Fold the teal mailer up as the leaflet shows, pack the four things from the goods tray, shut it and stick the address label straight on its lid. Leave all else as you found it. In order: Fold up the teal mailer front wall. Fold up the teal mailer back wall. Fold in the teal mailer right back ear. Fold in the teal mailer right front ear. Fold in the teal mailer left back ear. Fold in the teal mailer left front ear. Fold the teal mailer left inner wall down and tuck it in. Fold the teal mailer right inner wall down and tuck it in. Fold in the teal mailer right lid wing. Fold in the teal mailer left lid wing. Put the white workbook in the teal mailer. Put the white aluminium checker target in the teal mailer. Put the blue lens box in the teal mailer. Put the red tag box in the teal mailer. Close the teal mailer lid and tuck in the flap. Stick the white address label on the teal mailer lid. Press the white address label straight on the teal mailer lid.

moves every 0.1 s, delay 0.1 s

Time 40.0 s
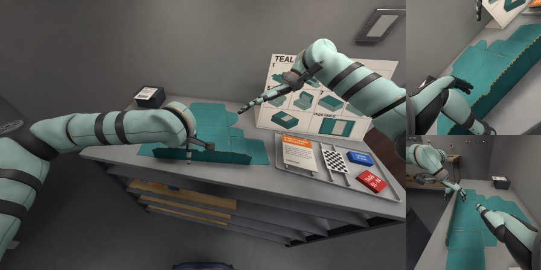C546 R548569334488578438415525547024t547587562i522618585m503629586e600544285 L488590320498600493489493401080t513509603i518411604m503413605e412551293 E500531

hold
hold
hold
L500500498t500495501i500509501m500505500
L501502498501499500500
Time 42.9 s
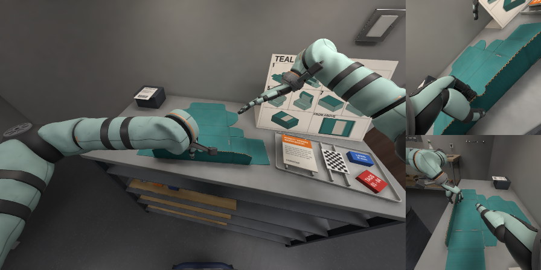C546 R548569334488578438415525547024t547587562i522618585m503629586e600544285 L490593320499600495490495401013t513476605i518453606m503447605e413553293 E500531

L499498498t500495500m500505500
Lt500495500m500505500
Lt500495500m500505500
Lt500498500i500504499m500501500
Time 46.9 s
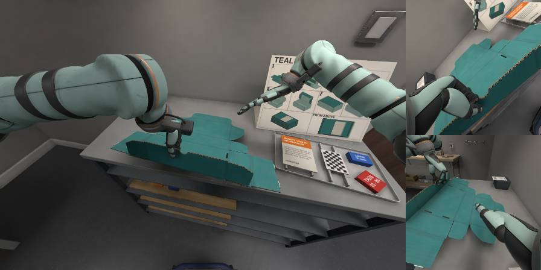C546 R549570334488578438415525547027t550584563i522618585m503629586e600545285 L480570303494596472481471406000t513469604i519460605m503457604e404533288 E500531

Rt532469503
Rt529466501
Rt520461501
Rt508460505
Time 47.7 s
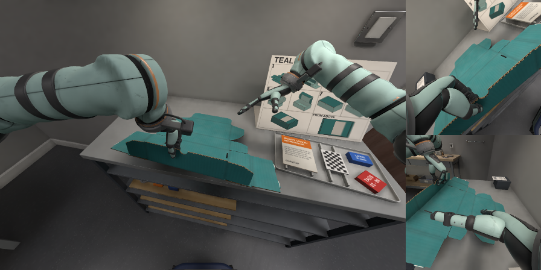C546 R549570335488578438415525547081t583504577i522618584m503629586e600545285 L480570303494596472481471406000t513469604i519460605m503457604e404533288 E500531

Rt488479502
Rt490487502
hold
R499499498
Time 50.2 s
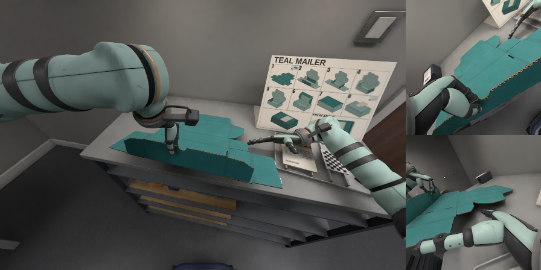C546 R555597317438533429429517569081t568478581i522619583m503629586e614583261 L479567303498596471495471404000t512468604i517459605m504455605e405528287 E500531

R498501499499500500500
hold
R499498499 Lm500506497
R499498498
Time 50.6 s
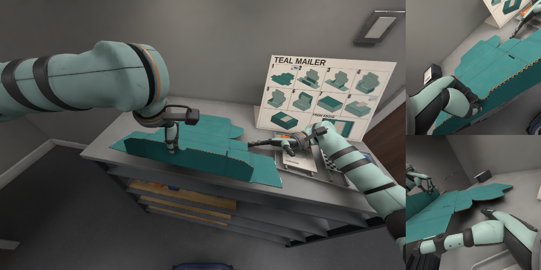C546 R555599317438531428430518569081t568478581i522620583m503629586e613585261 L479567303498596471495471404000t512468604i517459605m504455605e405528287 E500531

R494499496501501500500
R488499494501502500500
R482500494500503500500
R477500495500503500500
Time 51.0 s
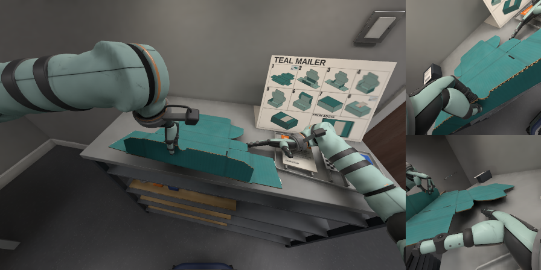C546 R552599316437532429430517570081t568478581i522620583m503629586e613586259 L479567303498596471495471404000t512468604i517459605m504456605e405528287 E500531

R474499497501502500500
R474499500
R475499503
R477498505
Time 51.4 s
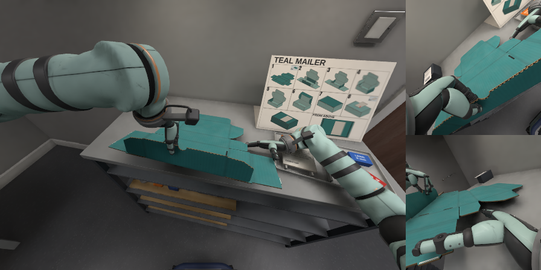C546 R542600315435532431432517572081t568478581i522620583m503629586e610590260 L479567304498596471495471404000t512468604i517459605m504456605e405528287 E500531

R482498506
R488499505
R494499502
R498498499
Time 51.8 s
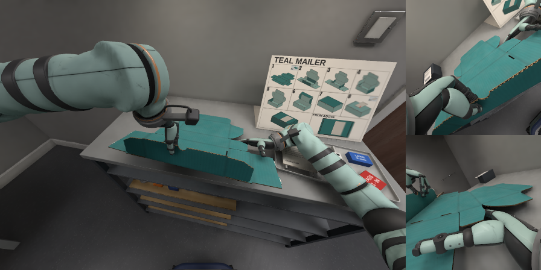C546 R534600318435532431432517572081t568478581i522620583m503629586e606591264 L479567303498596471495471404000t512468604i517459605m504456605e405528287 E500531

Lt506481492
hold
L500499499
L500502499502501499500
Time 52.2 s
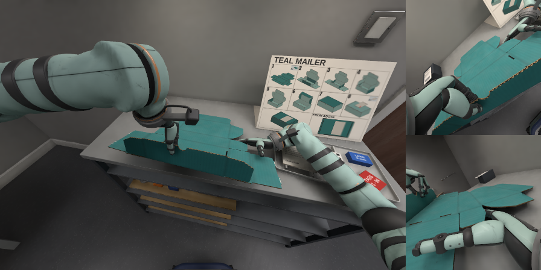C546 R533600318435532431433517572081t568478581i522620582m503629586e606591264 L479567303498596471495471404000t513468604i517459605m504456605e405528287 E500531

L499506498503503499500
L499510497504506499500
L499512497504507499500
L499513497504507499500
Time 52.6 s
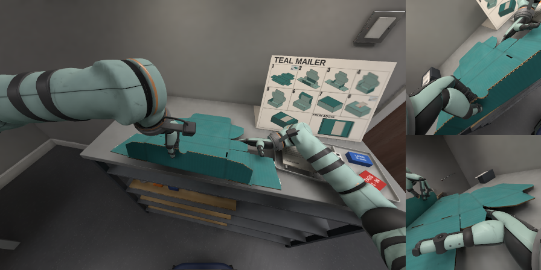C546 R534600318435532431433517572081t568478581i522620582m503629586e606591264 L479571303497597476488476404000t513468604i517459605m504456605e404531287 E500531

L500513497505508499500
L500513497505508499500
L500513497505507499500e497522501
L500513497505505500500
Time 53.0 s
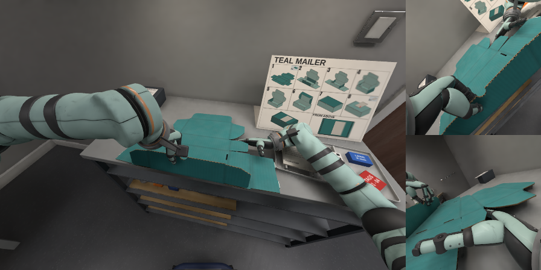C546 R534600318434532432433517572081t568478581i522620582m503629586e606591264 L479578302496598483477483404000t513468604i517459605m504457605e401538287 E500531

L500513496505503499500
R499498499 L499513496504502499500
L498513495504501499500
L499513495504500499500
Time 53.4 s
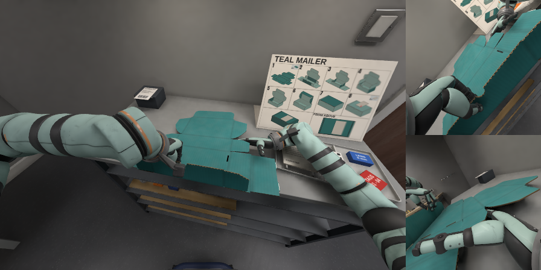C546 R533599318435532432433517572081t568478581i522620582m503629586e606591264 L479584301497599490472489404000t514468604i517458605m504457604e400545287 E500531

L499513495504500499500
L498512495504500499500
L498510495503500499500
L498507496502500500500
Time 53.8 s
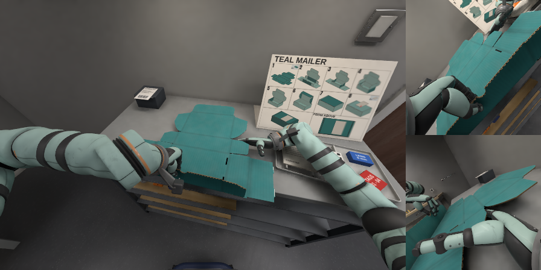C546 R533599318435532431433517572081t568478581i522620582m503629586e606591264 L478590300499600496472496404000t514468604i517458605m504457604e398550286 E500531

L499505497502500500500
L500502498
Lt503481492e500507499
hold
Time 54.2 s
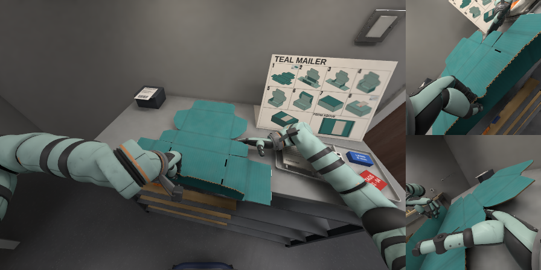C546 R533599318435532431433517572081t568478581i522620582m503629586e606591264 L478592299499600498472498404000t514468604i517458605m504457604e398553286 E500531

hold
R498499498 L500500499
R497498497 L500501499
R497498497500501500500
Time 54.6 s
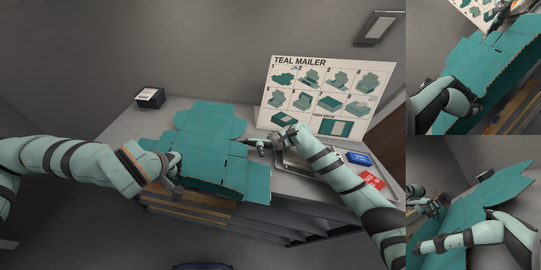C546 R533600318435532431433517572081t568478581i522620582m503629586e606591264 L478593299499600498472498404000t514468604i517458605m504457604e398555286 E500531

R496498496 L500500499
R496499496500500501500 L500500499
R497499497 L500500499
R498498497500500500500 L500500499
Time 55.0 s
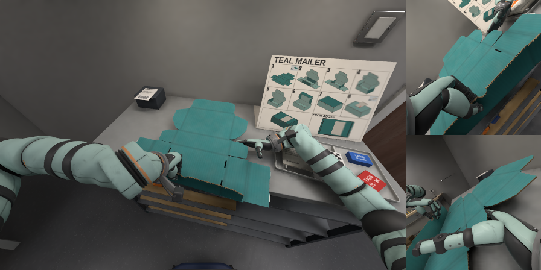C546 R532600317434531432433516573081t568478581i522620582m503629586e606592263 L478594299499600498472498404000t514468604i517458605m504457604e398555286 E500531

R498498498
Lt502481492i499513494m500504498
hold
Lt502485494i499510496m500503498
Lt501495499i500503499m500501500
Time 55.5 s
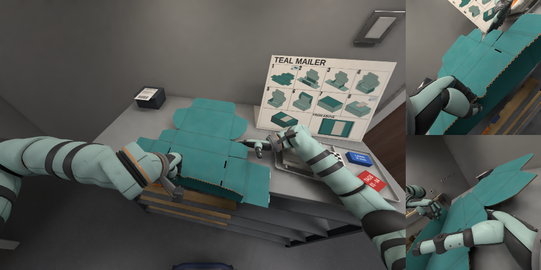C546 R531600317434531432433517573081t568478581i522620582m503629586e606592263 L478594299499600498472498404000t513468604i517458605m504457604e398555286 E500531

Lt501501500i501500500m500499500
Lt501501500i501499500m500499500
Lt501501499i500498500m500498499
Lt501501499i500496500m500497500
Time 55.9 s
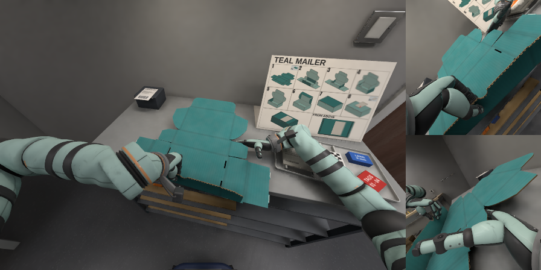C546 R531600317434531432433517573081t568478581i522620582m503629586e606592263 L478594299499600498472498404001t513471605i517458605m504456604e398555286 E500531

Lt501504499i500488501m500494500
Lt500510500i500480500m500488501
Lt500517500i501480499m500484501
Lt499514500i501487499
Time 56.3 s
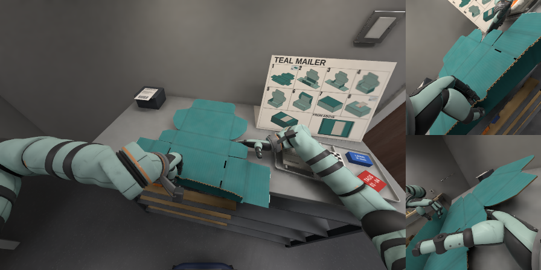C546 R531600317434531432433517573081t568478580i522620582m503629586e606592263 L478594299499600498472498404019t513478604i517446606m504447604e398555286 E500531

Lt499505500
Lt499498500
hold
Lt500498500
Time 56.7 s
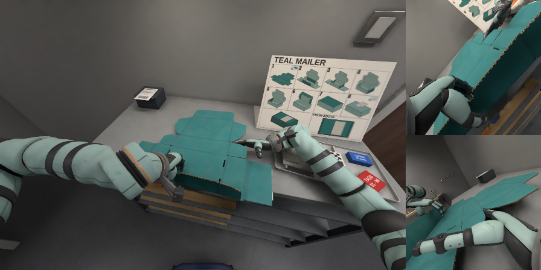C546 R531600317434531432433517573081t568478580i522620582m503629586e606592263 L478594299499600498472498404036t513486604i518437605m504437605e398555286 E500531

L499497498
L499488498
L500478499
L500474499500503500500
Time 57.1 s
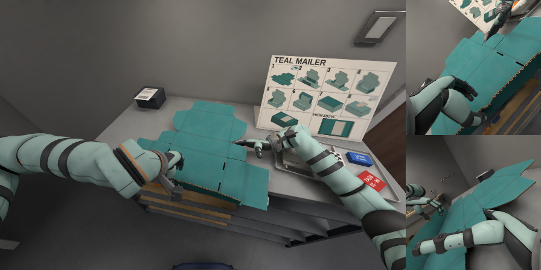C546 R531600317434531432433517573081t568478580i522620582m503629586e606592263 L478591299499600498472498404035t513485604i518437605m504437605e398554286 E500531

L499476500501507499500
L498484502501511499500
L496492503501513499500
L495495505502514499500
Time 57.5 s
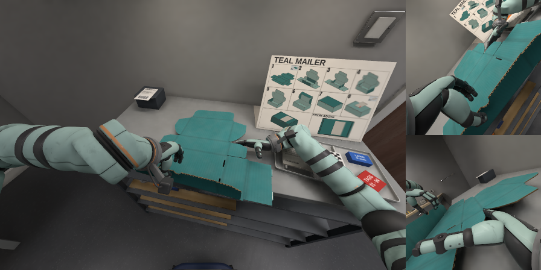C546 R531600317434531432433517573081t568478580i522620582m503629586e606592263 L478583300500600499460499408035t513485604i518437605m504437605e396549284 E500531

L494495506502515499500
L494495507502515499500e488517489
L493496509502514499500
L493497509501514499500
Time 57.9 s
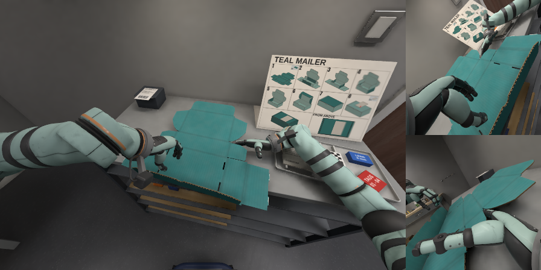C546 R531599316434531432433517573081t568478580i522620582m503629586e606592263 L476581303501600502441502420035t513485604i518437605m504437605e390554279 E500531

L493498509501514499500
L492498509502514499500
L492498509502515499500
L493498507502515499500
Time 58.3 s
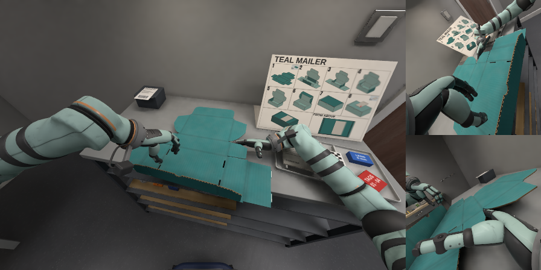C546 R531599316434531432433517573081t568478580i522620582m503629586e606592263 L472580308503600503424505435035t513485604i518437605m504437605e386559274 E500531

L493499507501514499500
L493500507501514499500
L494501506501515499500
L494503505500515499500
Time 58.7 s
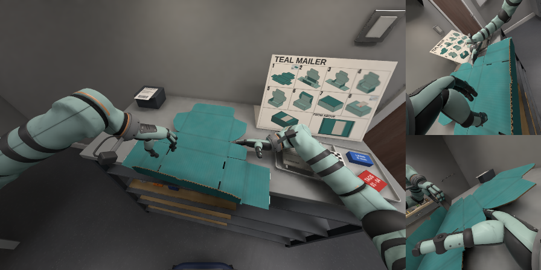C546 R531599316434531432433517573081t568478580i522620582m503629586e606592263 L469580312506600504412507453035t513485604i518437605m504437605e384563272 E500531

L494505505500514499500
L493506506501514499500
L493506506501514499500e506514501
L494507505500515499500
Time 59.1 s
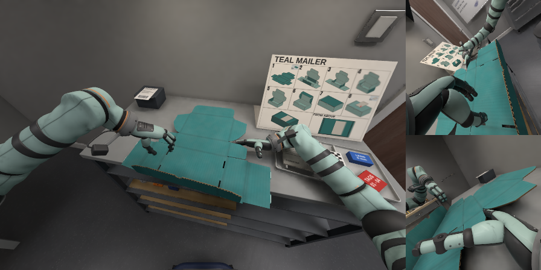C546 R531599316434531432433517573081t568478580i522620582m503629586e606592263 L467583315509600503404509474035t513485604i518437605m504437605e384567271 E500531

L493510505500515499500
L493511505501514499500
L493510505501514500500
L493510505500513500500
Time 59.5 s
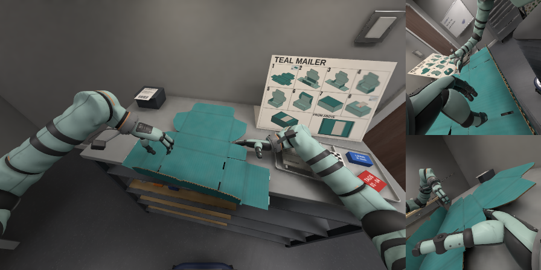C546 R531600316434531432433517573081t568478580i522620582m503629586e606592263 L464588318511599501401511497035t513485604i518437605m504437605e387572272 E500531

L494509504500511499500
L496508502500509499500
L497505501501507500500
L498502500
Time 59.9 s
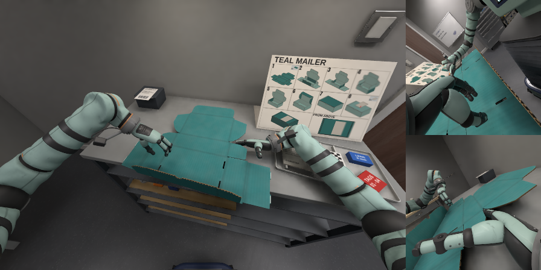C546 R531599316434531432433517573081t568478580i522620582m503629586e606592263 L462593319512599499402512513035t513485604i518437605m504437605e389574273 E500531

L499500499500501500500
hold
hold
hold
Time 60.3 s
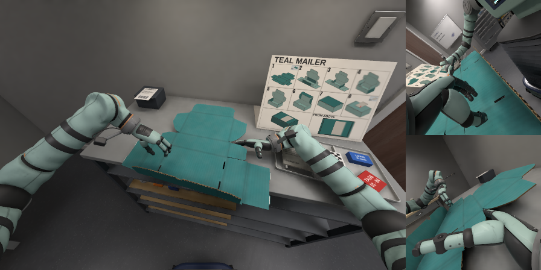C546 R531599316434531432433517573081t568478580i522620582m503629586e606592263 L461593320512599499402512515035t513485604i518437605m504437605e389575273 E500531

hold
L500498499t513493500i500491500m500496501
Lt534478494i502472496m500482503
Lt543460482i504454485m500454496
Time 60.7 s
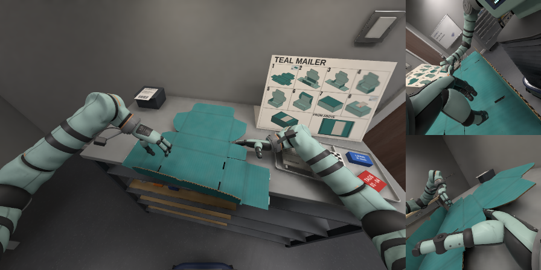C546 R531599316434531432433517573081t568478580i522620582m503629586e606592263 L461593320512599499402512515036t520482605i518431605m504435606e389575273 E500531

Lt531448468i504457480m500450488
Lt501446462m500460483
Lt490464473i501488489
Lt489482486i501494494m500491493
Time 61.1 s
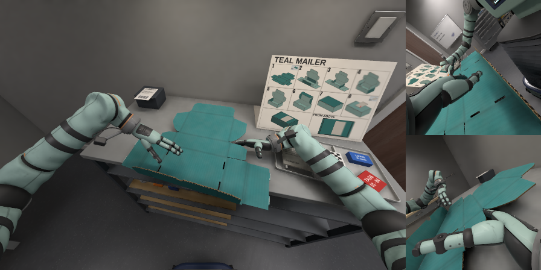C546 R531599316434531432433517573081t568478580i522620582m503629586e606592263 L461593320512599499402512515029t557424571i522384587m503380595e389575273 E500531

Lt495494494i500496496m500494493
L500500499t496497499m500495494
L499507498500499501500
L498514497i500500499
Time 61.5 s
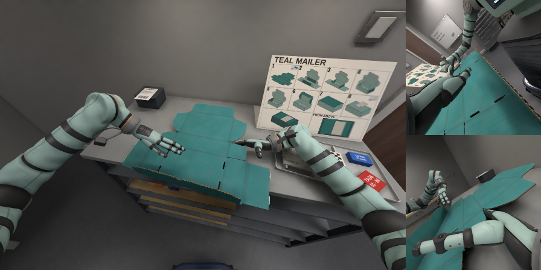C546 R531599316434531432433517573081t568478580i522620582m503629586e606592263 L461594320512599499402512515024t548413562i522379581m503372587e389575273 E500531

L498516497500499500500i501500500
L499515497500498500500
L499509497
hold
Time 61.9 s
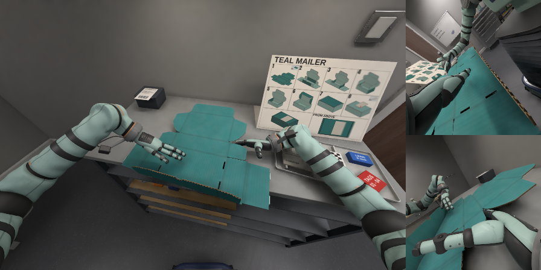C546 R531599316434531432433517573081t568478580i522620582m503629586e606592263 L461601319511599499401511512024t547412562i523379581m503372586e389579271 E500531

Li500499499
hold
hold
hold
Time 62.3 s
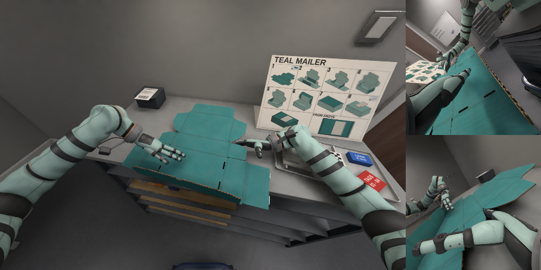C546 R531599316434531432433517573081t568478580i522620582m503629586e606592263 L460602319511599499401511512025t547412562i523378580m503372586e389579270 E500531

L500500499
L501503500
L501504500
L500503499
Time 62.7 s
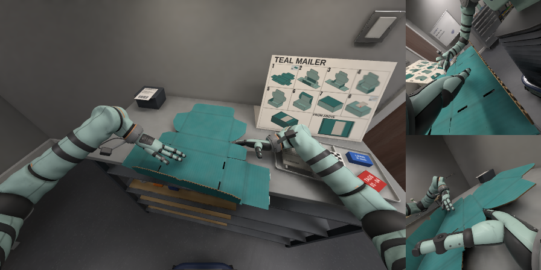C546 R531599316434531432433517573081t568478580i522620582m503629586e606592263 L461603319511599499401511512025t547412562i523378580m503372586e389580270 E500531

L500503498
L500503498
L500503499
L500503499
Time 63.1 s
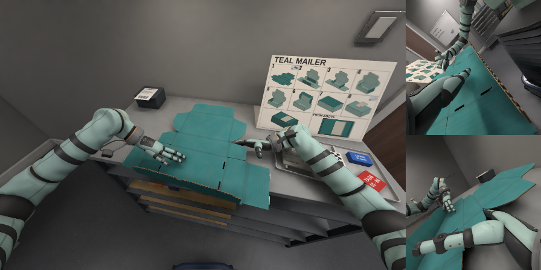C546 R531599316434531432433517573081t568478580i522620582m503629586e606592263 L461605319511599499401511512025t547412562i523378580m503372586e389581270 E500531

L500503499
L500504499
L499504499m500501501
L499503499
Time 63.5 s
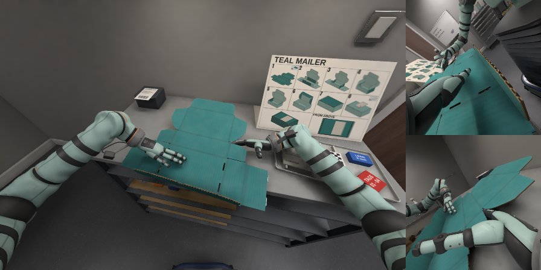C546 R531600316434531432433517573081t568478580i522620582m503629586e606592263 L461607319512599499401512512025t547412562i523378580m503370584e390582269 E500531

L500504499m500501502
L500504499
L500497499
hold
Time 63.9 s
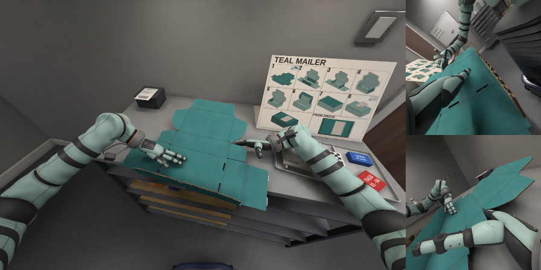C546 R531600317434531432433517573081t568478580i521620582m503629586e606592263 L461608319512599499402512512026t547412562i523378580m504368582e390583268 E500531

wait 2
Lm500502503
hold
R500499500 Lm500503503
R500499503500499500500 L500499500m500504504
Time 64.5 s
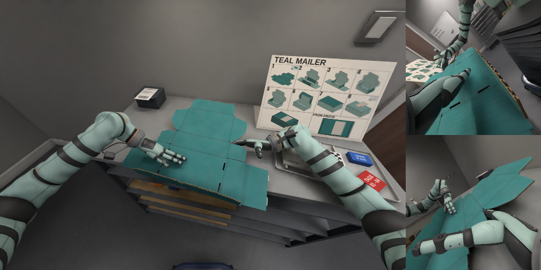C546 R531600317434531432433517573081t568478580i521620582m503629586e606592263 L461607319512599499401512512026t547412562i523378580m504369584e390583269 E500531

R501498506500497500500 L500499501
R501498508500496500500 L501500501m500504504
R501498509501497500500 L501500502m500504504
R501498509501497500500 L500500502
